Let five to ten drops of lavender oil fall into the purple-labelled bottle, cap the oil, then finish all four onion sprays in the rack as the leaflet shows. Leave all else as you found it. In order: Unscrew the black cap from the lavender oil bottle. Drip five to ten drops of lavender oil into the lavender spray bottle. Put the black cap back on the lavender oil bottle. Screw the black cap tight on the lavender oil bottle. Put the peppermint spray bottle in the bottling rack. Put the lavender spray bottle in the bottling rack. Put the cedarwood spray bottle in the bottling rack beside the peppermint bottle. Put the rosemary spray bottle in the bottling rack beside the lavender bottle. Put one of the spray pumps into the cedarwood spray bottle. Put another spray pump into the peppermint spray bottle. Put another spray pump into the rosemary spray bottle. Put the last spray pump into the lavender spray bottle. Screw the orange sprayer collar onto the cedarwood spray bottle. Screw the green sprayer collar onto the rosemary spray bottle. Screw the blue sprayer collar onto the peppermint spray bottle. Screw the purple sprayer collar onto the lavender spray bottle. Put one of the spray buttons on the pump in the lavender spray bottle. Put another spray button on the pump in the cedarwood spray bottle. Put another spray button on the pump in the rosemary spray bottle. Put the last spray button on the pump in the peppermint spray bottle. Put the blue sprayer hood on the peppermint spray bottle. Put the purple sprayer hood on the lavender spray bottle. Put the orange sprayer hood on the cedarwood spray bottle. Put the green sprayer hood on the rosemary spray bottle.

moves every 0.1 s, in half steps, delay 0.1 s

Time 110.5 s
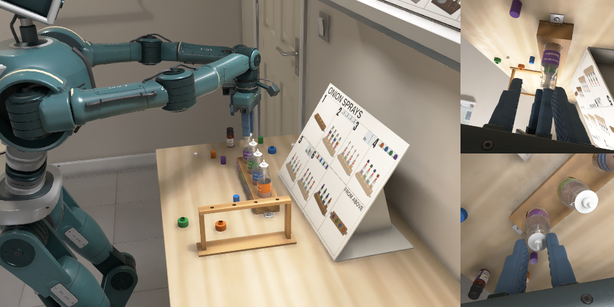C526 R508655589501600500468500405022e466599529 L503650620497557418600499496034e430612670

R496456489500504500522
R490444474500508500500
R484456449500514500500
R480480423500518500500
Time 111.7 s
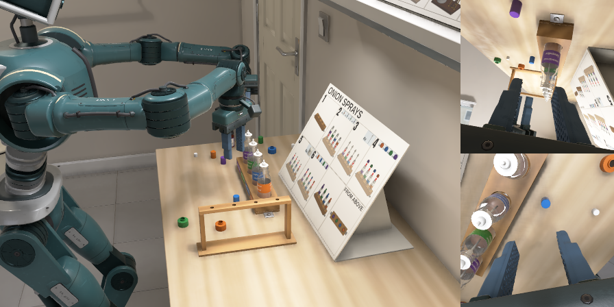C526 R496653548502600500440501420044e465595482 L503650620497557418600499496034e430612670

R471538405500518500500
R472534404499516502500
R476536409499516502500
R477544420500514500500
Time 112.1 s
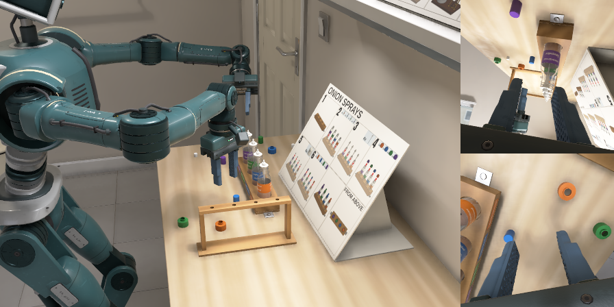C526 R490661528502600500430501428044e456599464 L503650620497557418600499496034e430612671

R479550443500512500500
R488546470
R496532489
R500516497
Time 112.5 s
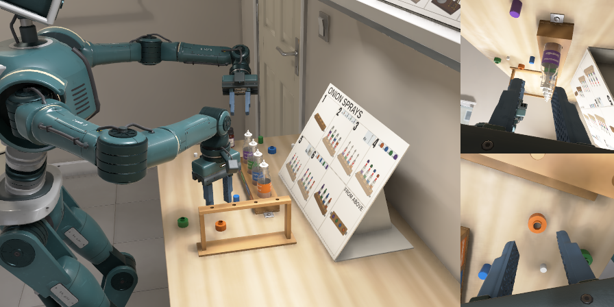C526 R486670516502600500425501434044e449603454 L503650620497557418600498496034e430612670

hold
hold
hold
hold
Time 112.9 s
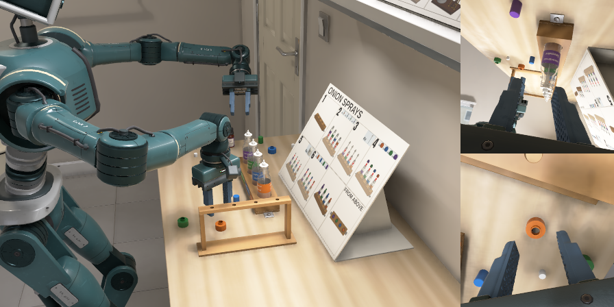C526 R486672515502600500425501434044e449604454 L503650620497557418600499496034e430612670

hold
hold
R502512501
R503528500e507500508
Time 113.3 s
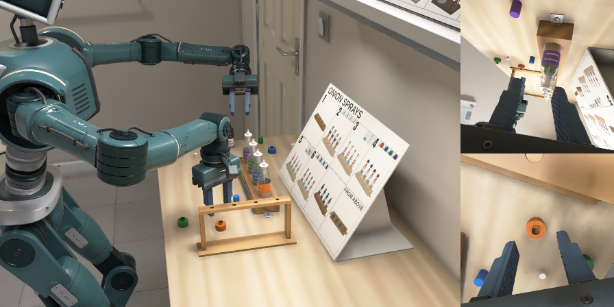C526 R486672515502600500425501434044e449604454 L503650620497557418600499496034e430612670

R503542500e507506508
R504544501500500500500e505516507
R503542500e503520505
R500534500
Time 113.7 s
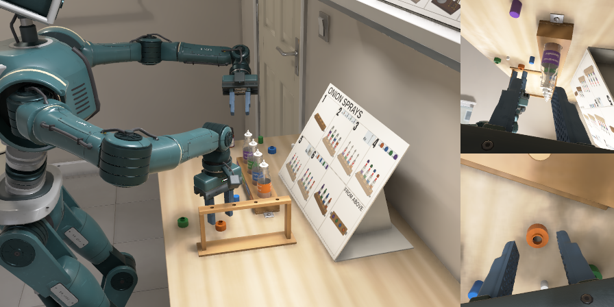C526 R487680516501600499425501434044e450606456 L503650620497557418600498496034e430612670

R500522500
R500510500
hold
hold
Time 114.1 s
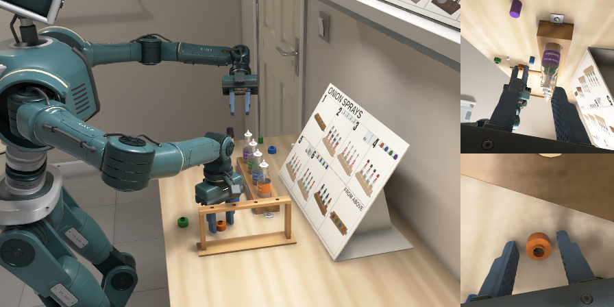C526 R487685516501600499425501434044e450608456 L503650620497557418600499496034e430612670

R500500500500500500460
R500502500500500500460
R500502500500500500461
hold
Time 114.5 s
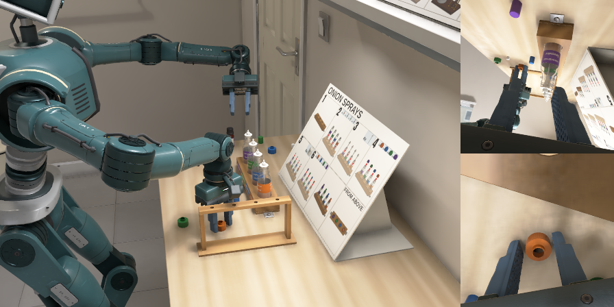C526 R487685516501600499425501434029e450608456 L503650620497557418600499496034e430612670

hold
hold
hold
hold
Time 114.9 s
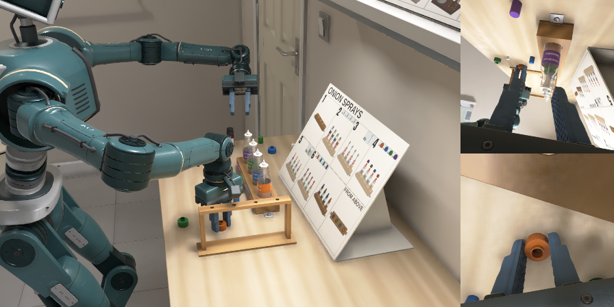C526 R487685516501600499425501434026e450608456 L503650620497557418600499496034e430612670

hold
hold
hold
hold
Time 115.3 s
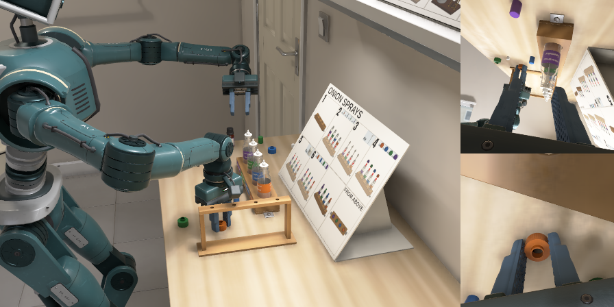C526 R487685516501600499425501434026e450608456 L503650620497557418600499496034e430612670

hold
R500480500 L494502482503500490515
R502458501 L487504462505502478500
R509428505 L476506437510506459500
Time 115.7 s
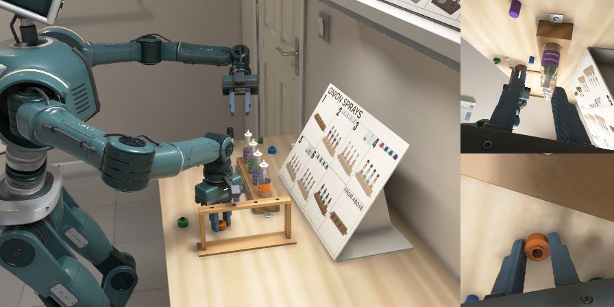C526 R487684516501600499425500434026e450607456 L503650619499558418600496496036e429612672

R518410512 L471510421515510443500
R533406526 L467510410521514429500
R546414542 L468510408527516424500
R553430550 L476506414531518425500
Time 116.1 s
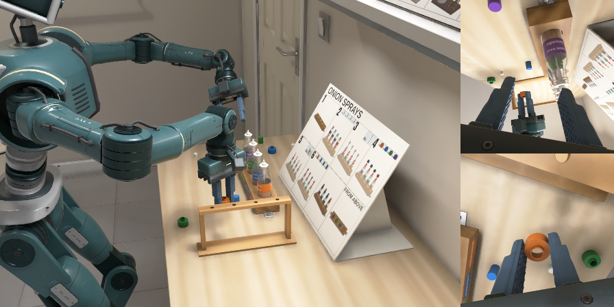C526 R491667518501600500425501434026e452602457 L497651603517563425591460487049e422612678

R553440550e539468560 L486502422534518432500e517458491
R554448548 L492504430534516438500
R557452548 L497506433539516442500
R555458549 L501508434542516444500
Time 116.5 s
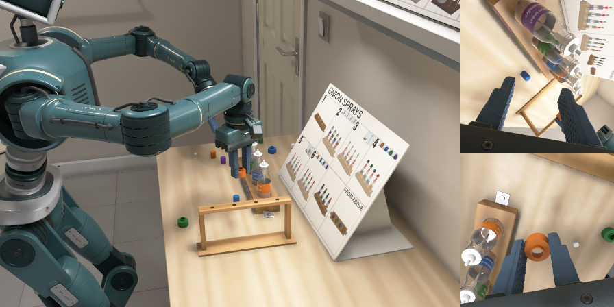C526 R501653529501600499425500434026e459595469 L493652586541566437559428463049e424605677

R555468549 L510508426551518443500
R552482544 L516510418559518439500
R536508529 L526506410566516440500e576496382
R518528512 L532502405570514441500e576474351
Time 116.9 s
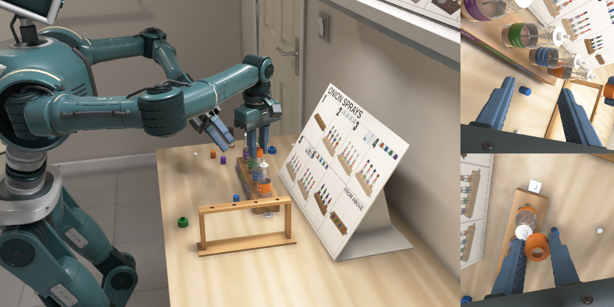C526 R513647539501600499425500434026e465593483 L494654570561565454522431431049e436605664

R507526501 L540502409575514447500
R501512498 L544510420573512456500
L541514438562506467500
L538518456549504477500
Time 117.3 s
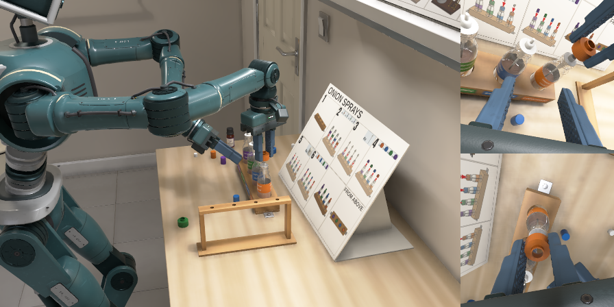C526 R515651540501600499425501434026e466595486 L501656551580556478494471404049e449600632

L538524472533502488500
L541528481522500492500
L539534490
L538536494
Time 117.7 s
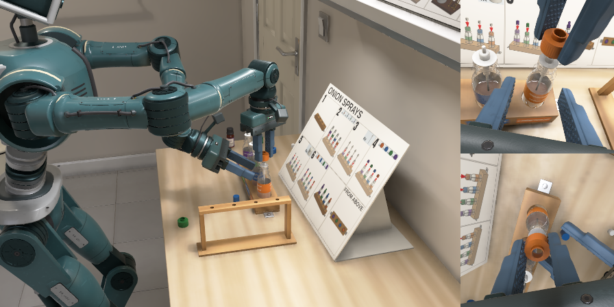C526 R515651540501600499425501434026e466595486 L509661543586550491490499400049e450602614

L535536497
L531530497500502500500
L517518498
L507506501500500500460
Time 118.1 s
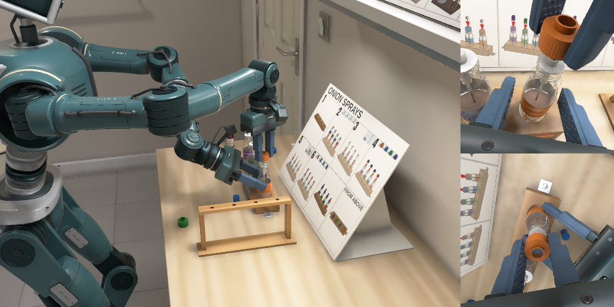C526 R515651540501600499425501434026e466595486 L516668542586550492490500400049e449607610

L500500500500500500460
L500500500500500500460
L500500500500500500463
L500502503
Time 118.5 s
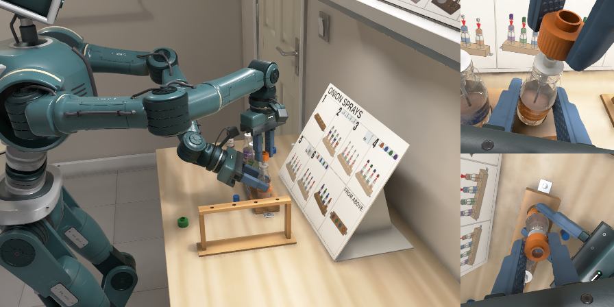C526 R515651540501600499425501434026e466595486 L517668542586550491490500401035e449608609

hold
hold
hold
hold
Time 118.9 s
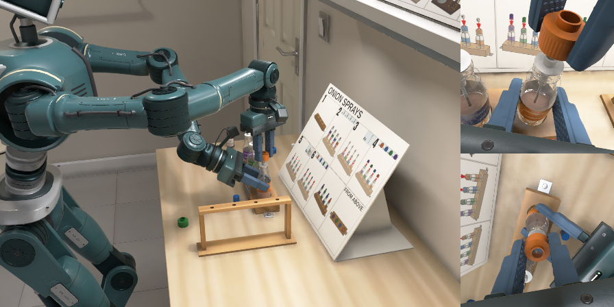C526 R515651540501600499425501434026e466595486 L517668542586550491490500401035e449608610

hold
hold
R500504503
R500508503
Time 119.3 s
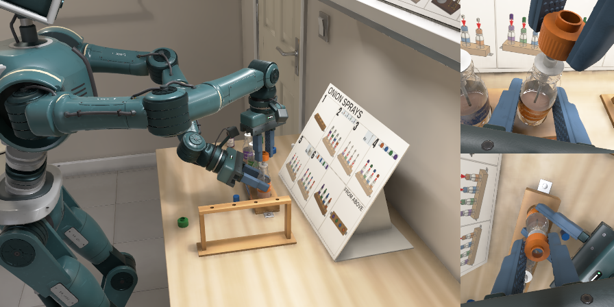C526 R515651540501600499425501434026e466595486 L517668542586550491490500401035e449608610

R500510503
R500510500
R500510500
R500510500
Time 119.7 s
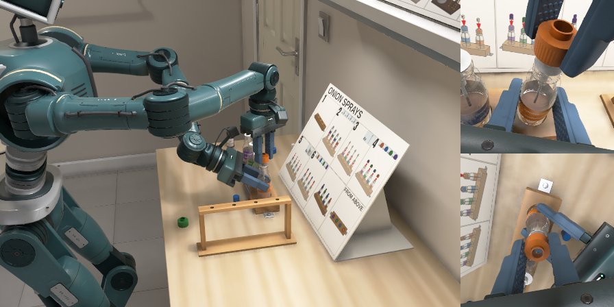C526 R515652541501600499425501434026e466596486 L517668542586550491490500401034e449608610

R499510502
R499512502
R500512500
R500510500
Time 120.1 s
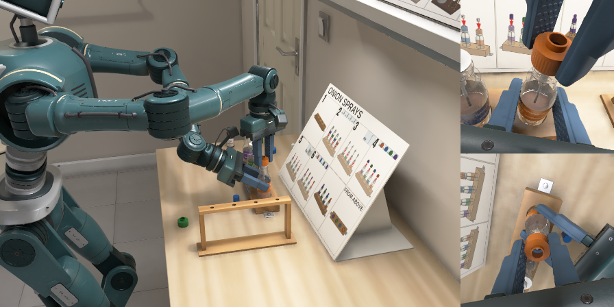C526 R515655541501600499425501434026e466597486 L517668542586550491490500401034e449608610

R500510500
R500510500
R502512501
R502510501
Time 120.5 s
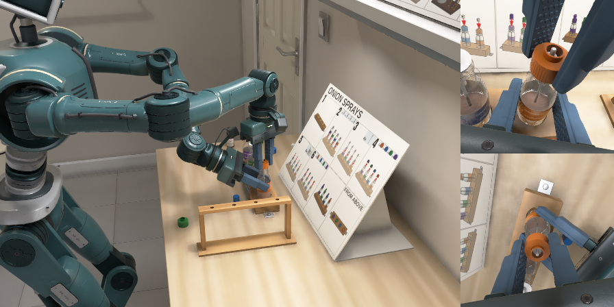C526 R515657540501600499425501434026e467598486 L517668542586550491490500401035e449608610

R500500500 L500500500500500500500
hold
hold
hold
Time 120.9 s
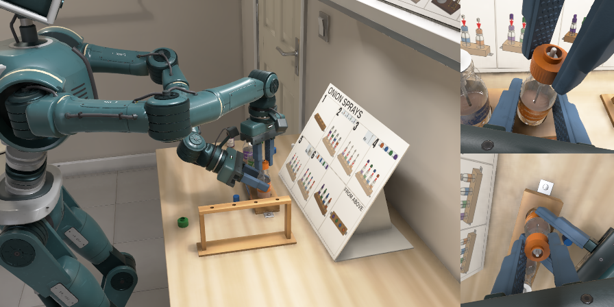C526 R515657540501600499425500434026e466598486 L517668542586550491490500401034e449608610

hold
hold
hold
R502500501500506500500
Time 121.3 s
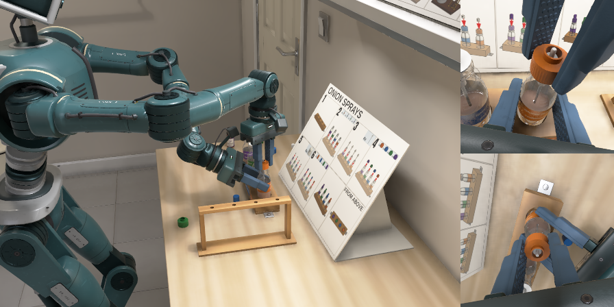C526 R515657540501600499425500434026e466598486 L517668542586550491490500401034e449608610

R502500501500538500500
R502500501502576501500
R500500500500602500500
R499500502500614500500
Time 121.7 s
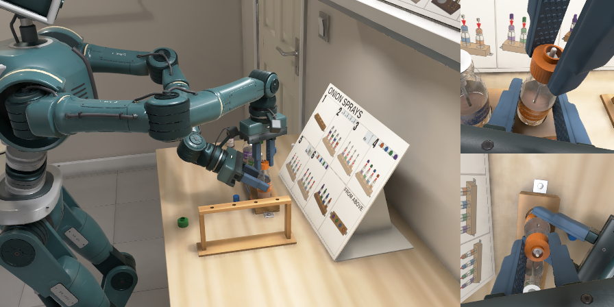C526 R514657541501600499410500457026e467598486 L517668542586550491490500401034e449608610

R499500502500618500500
R500500503502620501500
R502500501502620501500
R502498501500620500500
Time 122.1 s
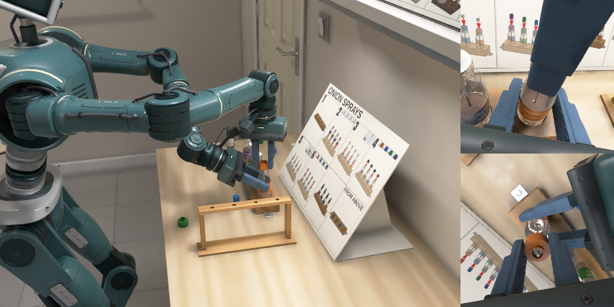C526 R513657542500600498407501537026e467598486 L517668542586550491490499401035e449608610

R502498501500620500500e500488503
R502498501500622500500
R500500500502622501500
R500500500503620500500
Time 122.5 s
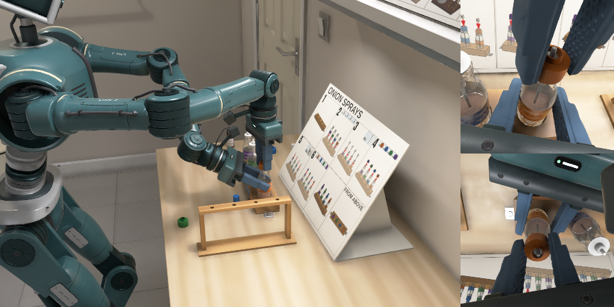C526 R514657544499600499468501595026e467596487 L517668542586550491490500401034e449608610

R500500500501620498500
R500500500500620500500
R502498501502620501500
R502498501502622501500
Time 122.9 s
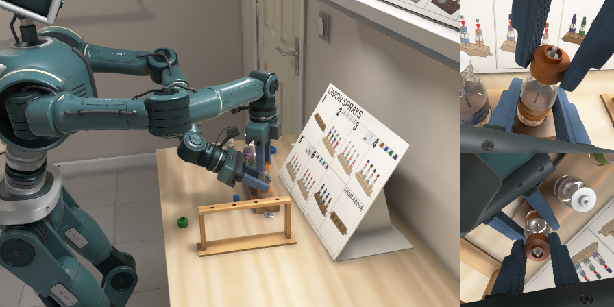C526 R516657545498600500560501580026e467596487 L517668542586550491489500401034e449608609

R502498501501622498500
R500498500501618498500
R500498500501610498500
R501498498500596500514
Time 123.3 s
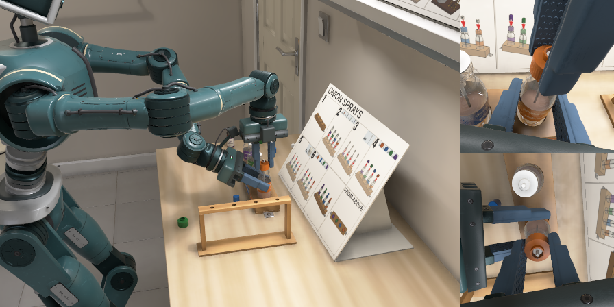C526 R517657545499600501599501517026e467596487 L517668542587549491490500401034e449608609

R500498500500560500509e500488503
hold
hold
R500502500500494500500
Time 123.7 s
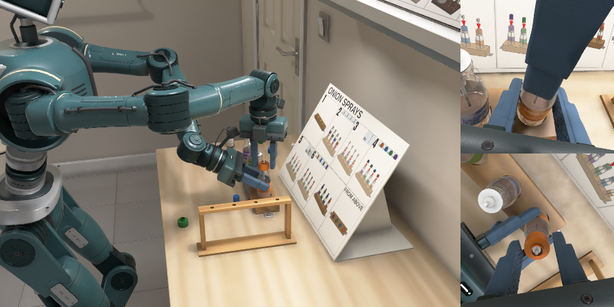C526 R518657544500600502596500472035e466594487 L517668542586549491490500401034e449608610

R500502500500462500500
R500500500500426500500
R500500500500398500500
R500500500500386500500
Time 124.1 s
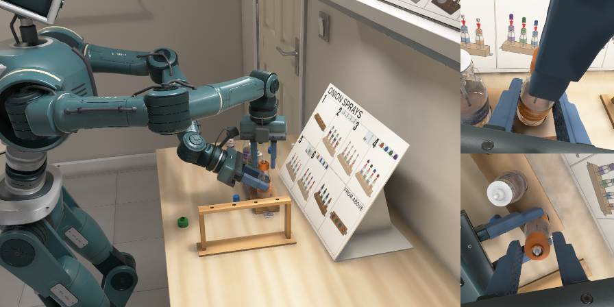C526 R518657544500600502600500498035e466594487 L517668542586549491490500401034e449608610

R498502499500382500500
R498500499500380500500
R500500500500380500500
R500498500500380500500
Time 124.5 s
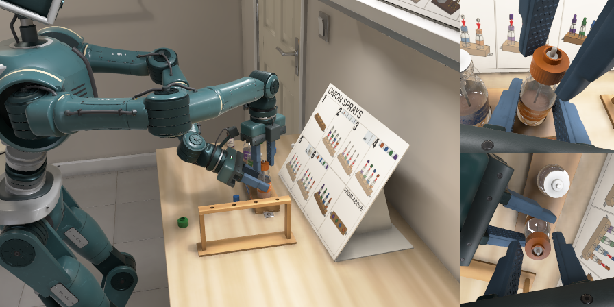C526 R516657545498600501569501572035e466596486 L517668542586549491490500401034e449608610

R499500502500380500500
R500500500500382500500
R500500500500382500500
R500500500500380500500
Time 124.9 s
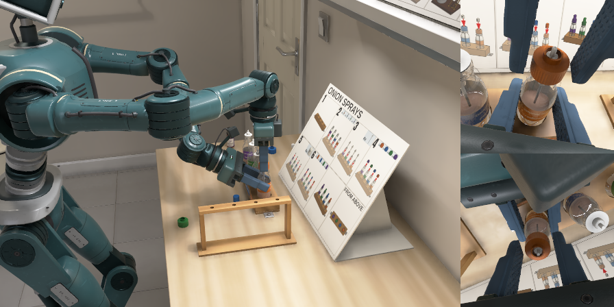C526 R514657545498600499480501598035e467597486 L517668542586549491490500401034e449608610

R500500500500380500500
R500500500500382500500e498494499
R502500501500382500500
R502500501500380500500
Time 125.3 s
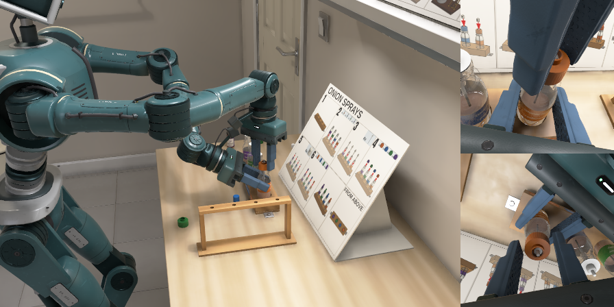C526 R513657543499600498419500558035e467597486 L517668542586549491490500401034e449608610

R500502500502380501500
R498500499502380501500
R500500500500382500500
R499500502500382500500
